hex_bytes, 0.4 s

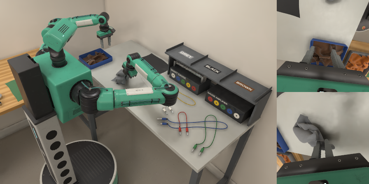R -85 988 1350, -26 91 31, 56 41 -72, 12. L -245 878 1610, 0 100 0, -77 0 -64, 51. Base. Camera 1891, 0 64 77, 100 0 0

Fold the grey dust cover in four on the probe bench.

818A0384591D7E2804F0B800800800800800800899800800800
